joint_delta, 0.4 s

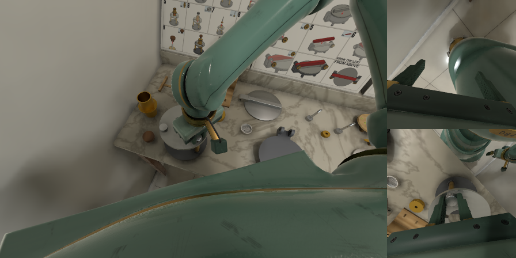R joints 113 20 -114 135 110 -79 -69, 283 -70 962, 0 0 -100, -40 92 0, 24. L joints -14 14 -27 63 15 -45 39, 118 235 468, 0 0 -100, 0 -100 0, 110. Torso joints 336. Base. Head -15 64. Camera 126 -16 1351, 42 -11 -90, -26 -97 0

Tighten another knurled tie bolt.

R509496492502495511574494 B500500500 E500500
